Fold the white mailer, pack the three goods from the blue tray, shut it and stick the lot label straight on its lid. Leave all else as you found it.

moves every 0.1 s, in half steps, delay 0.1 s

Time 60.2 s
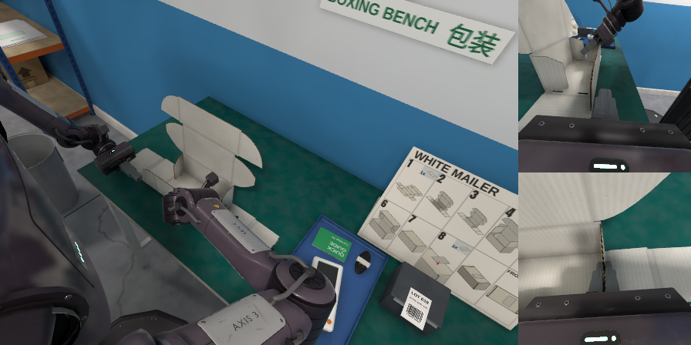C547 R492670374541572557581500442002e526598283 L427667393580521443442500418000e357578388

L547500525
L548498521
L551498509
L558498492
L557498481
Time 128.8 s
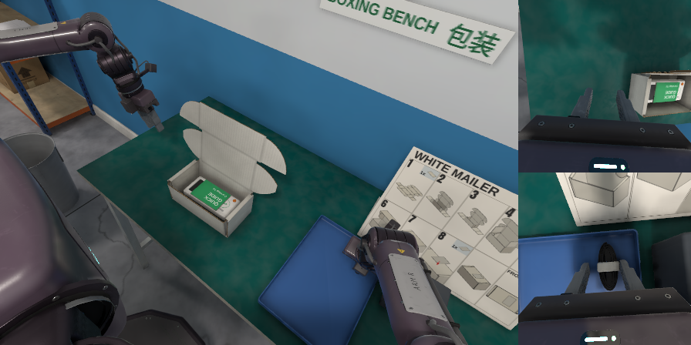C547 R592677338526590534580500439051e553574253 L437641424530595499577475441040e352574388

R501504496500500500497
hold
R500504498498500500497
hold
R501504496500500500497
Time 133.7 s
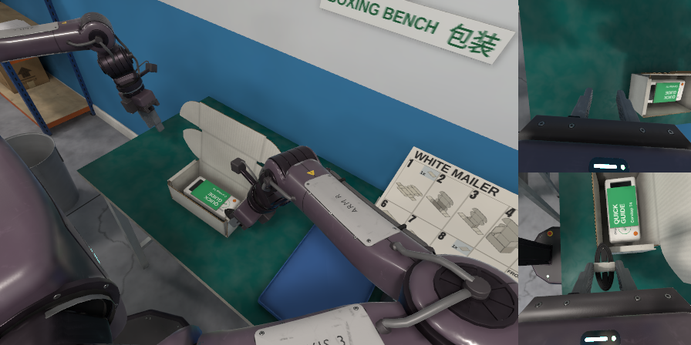C547 R502647351466591524557500582037e550557268 L437641424530595499577475441040e352573388

R430500571
R437506576
R453518582
R469526581
R485516548
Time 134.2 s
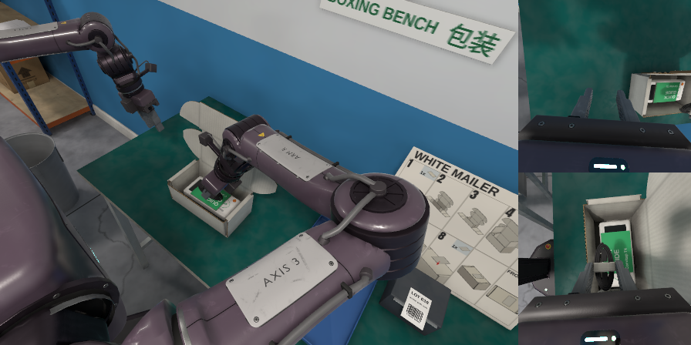C547 R484648370465591524557500582037e540560293 L437641424530595499577475441040e352574388

hold
R504498497
hold
hold
hold
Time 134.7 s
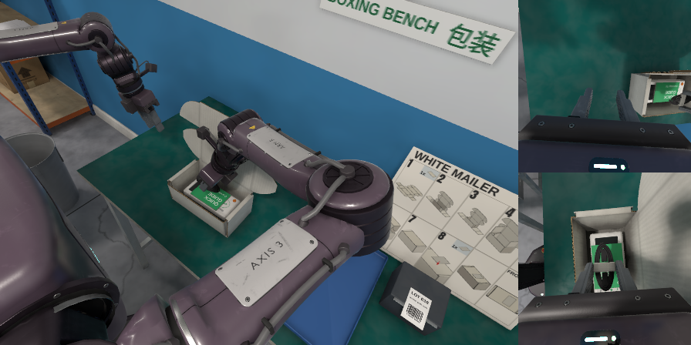C547 R481652379465591524557500582037e536562298 L437641423530595499577475441040e352574388

R498498498
R502510498
R506530501
R506540501
R504536501
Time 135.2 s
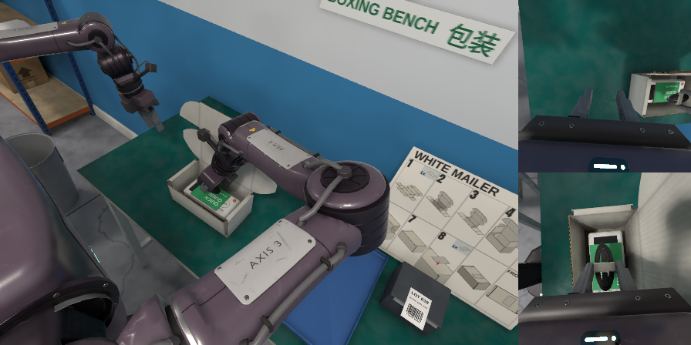C547 R482655380466591524557500582037e536563299 L437641424530595499577475441040e352574388

R500530498
R500526498
R501518496
hold
hold
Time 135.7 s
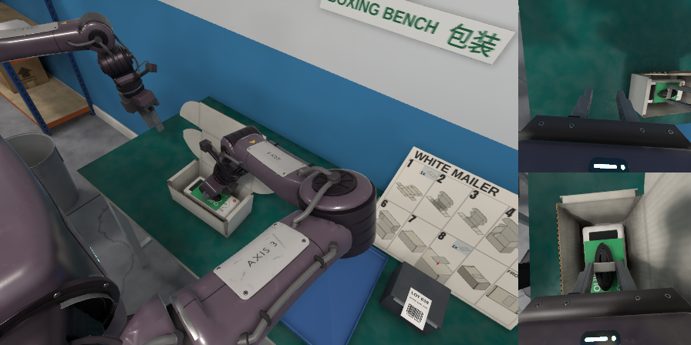C547 R482663380465591524557500582037e535568301 L437641424530595499577475441040e352574388

hold
R500498498
hold
R500498498
R502498498
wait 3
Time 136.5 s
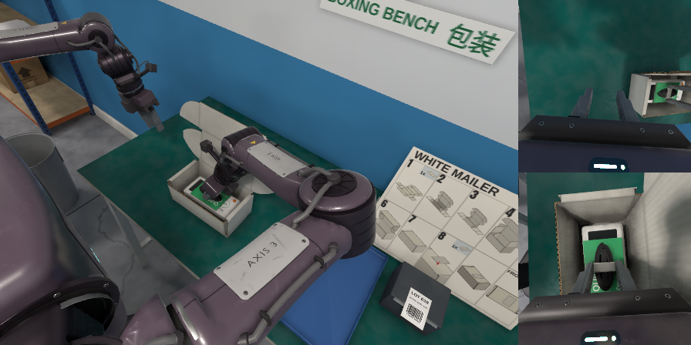C547 R483663380466591524557500582037e535568301 L437641424530595499577475441040e352574388

R500498498500500500512
hold
hold
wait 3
R499482496
R497450496
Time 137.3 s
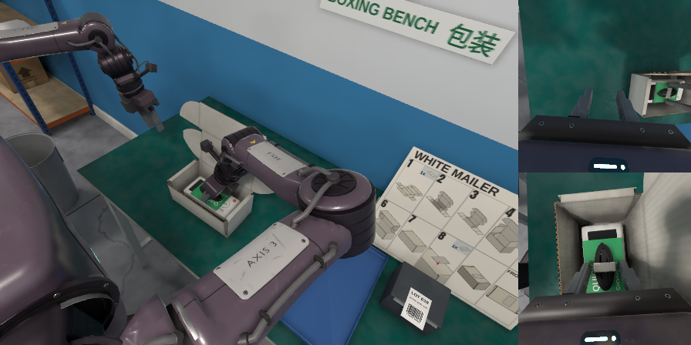C547 R483663380466591524557500582049e535568301 L437641424530595499577475441040e352574388

R500432486
R503436464
R510446443498506502500
R520456428494518503500
R535464422489536505500
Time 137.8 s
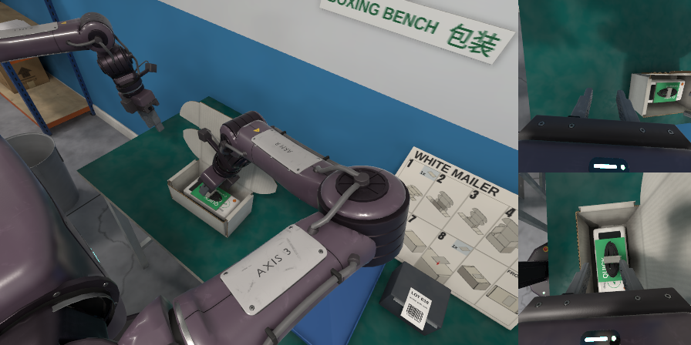C547 R483648374466591525559500581049e540560293 L437641424530595499577475441040e352574388

R547468424483556506500e534486428
R554470429479566507500e530486427
R555470433481570509500e524490427
R557472435483572510500e520498426
R559478435483572508500e516500429
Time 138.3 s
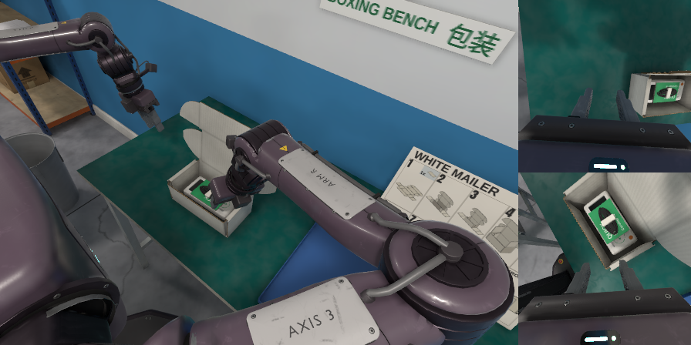C547 R496639354474593527591514540049e549556272 L437641424530595499577475441040e352574387

R563482438485570508500
R568484443487570510500
R570486445487572510500
R570486447489572509500
R554488461493554507500
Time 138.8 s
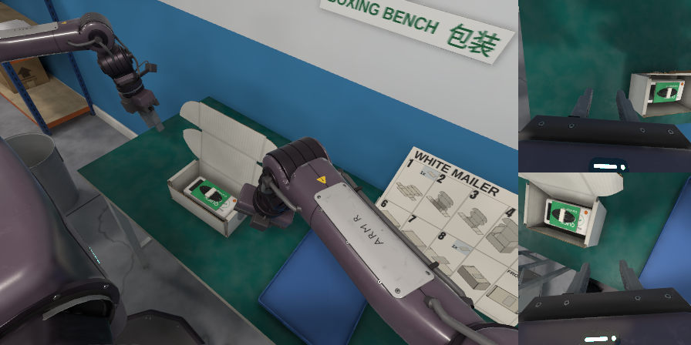C547 R514634338484595528593524471049e552557250 L437641424530595499577475441040e352574388

R525494479496526503500
hold
hold
hold
hold
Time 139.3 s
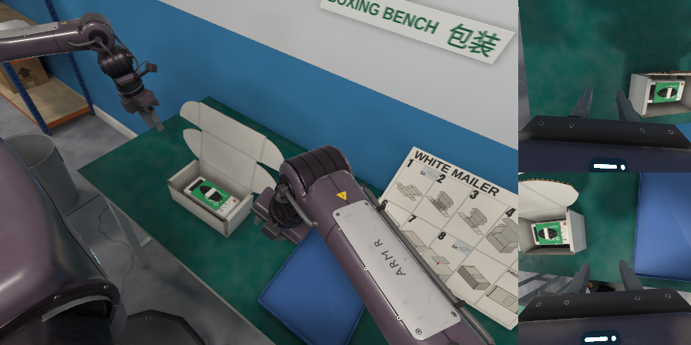C547 R521633333489595528582525448049e552558244 L437641424530595499577475441040e352574388

hold
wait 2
R516496502507522521503 L505466491488480498512
R531492506513546540500 L511432481476460499500
R538490505512550546500 L513424478474456498500
R531490506509542542500e491518458 L515438480476462499500e513472510
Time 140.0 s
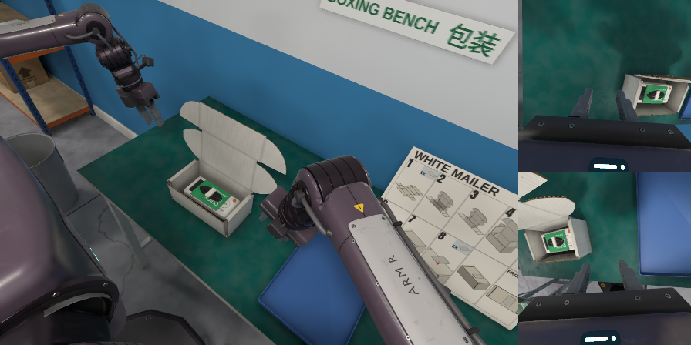C547 R524632335480592535567539437049e552562237 L438634422532595495584470456040e353573388

R523490509505534537500e493510475 L512450485476466501500e513454508
R520490513505532535500 L512450489478466501500e513454506
R522490517503534541500 L518446486473462502500e519460509
R530486532500542559500 L537432481463446505500e533448512
R536486549498550576500 L558420478453432508500e550440517
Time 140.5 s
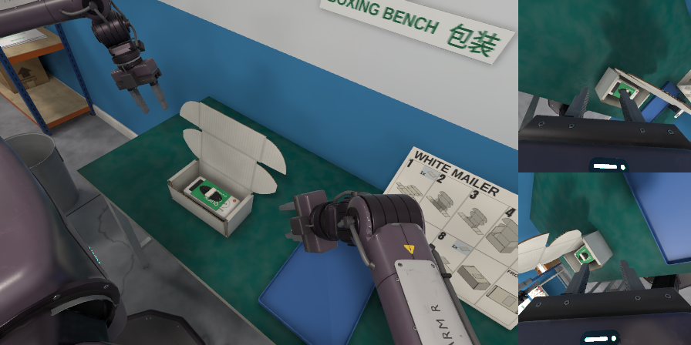C547 R532630338462578549522559423052e550566228 L442619418535592485593464497052e356563390

R535484567493548584500 L575424480448426513500e564432517
R529480581488542585500 L585440485445426517500e577430514
R524480590484536587500 L590454492445430519500e584434509
R524478594482530586500 L590470490451440518500e584456509
R521478596483522582500 L588496478468460512500
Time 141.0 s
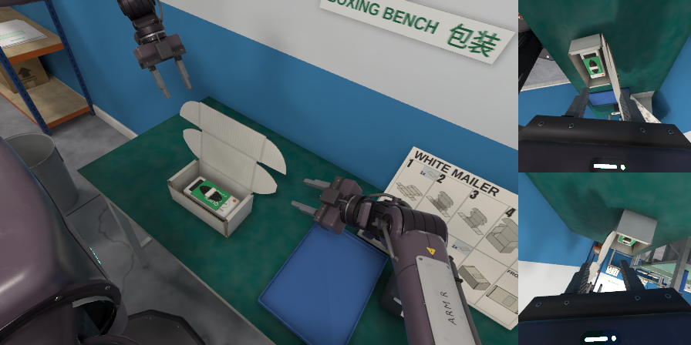C547 R541625358438544565447537424052e553575240 L463601414540585466573493568052e373545393

R517480585484514571500 L573514467481478506500
R508488547490508541500 L537510477492490501500
R498494512 L507502491
hold
hold
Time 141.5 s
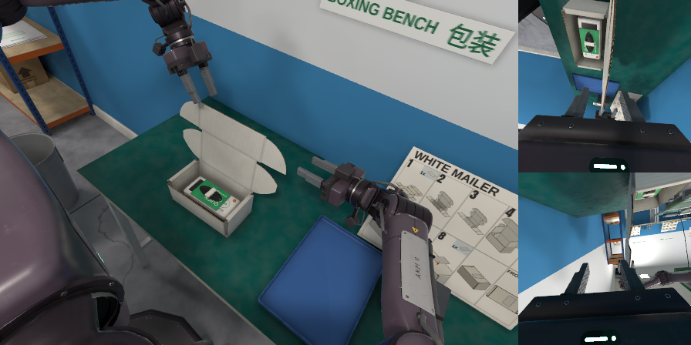C547 R545622375430518569429496429052e551587257 L478602410542582460558510581052e383545396

hold
hold
R500500502 L500502500
R500498502 L498502500
hold
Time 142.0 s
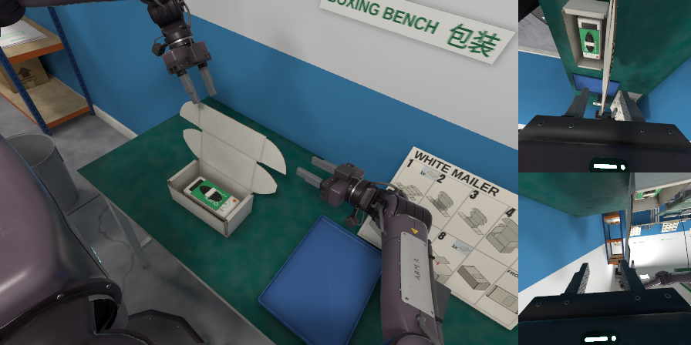C547 R545622375430518569429496430052e551587257 L478602410542581460558510581052e383546396

hold
hold
L514526488498500502500
L529552480497500504500
L531558476
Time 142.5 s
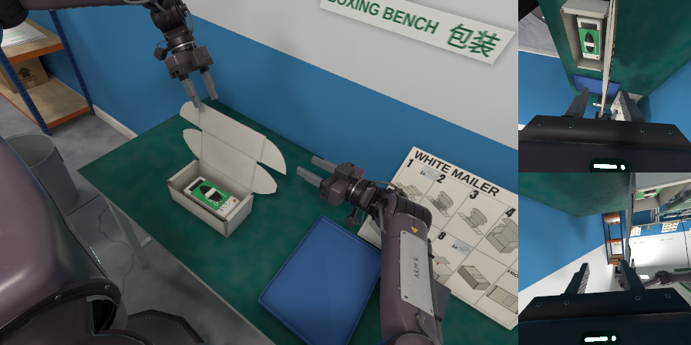C547 R545622375430518569429496430052e551587258 L480607409542581459558511581052e384547396

L526546475
R496498497 L512524484
L501506492
L498498498
hold
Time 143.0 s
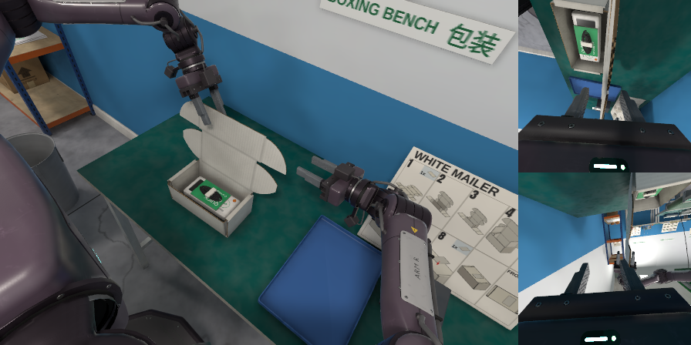C547 R545622375430518569429496430052e551587257 L485615405541582459558511581052e387551398

hold
hold
L497498496
L497496496
hold
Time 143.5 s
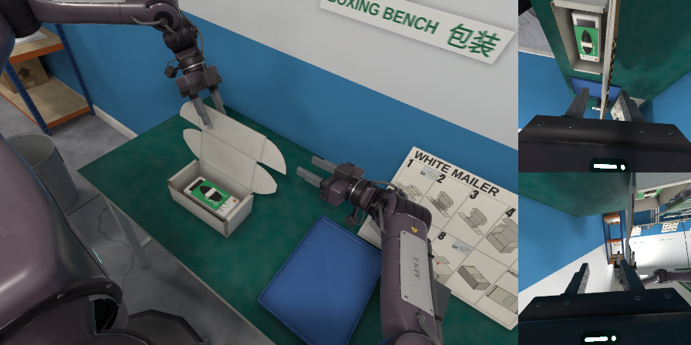C547 R545622375430518569429496430052e551587258 L485615405541582459558511581052e387551398

hold
hold
L498498498500500500493
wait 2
L498498498500500500493
hold
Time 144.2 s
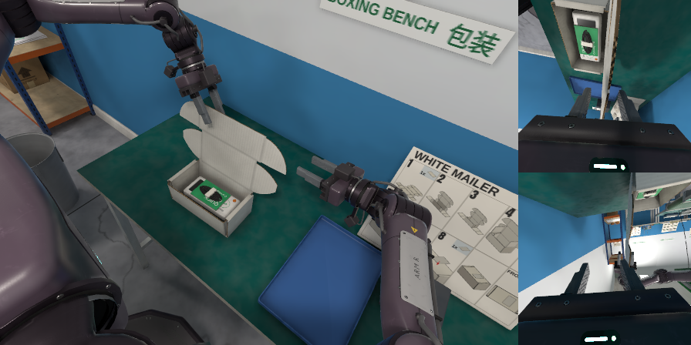C547 R545622375430518569429496430052e551587258 L485615405541582459558511581040e387551398

L498500498500500500493
hold
L498498498500500500493
L498498498
L498498498500500500493
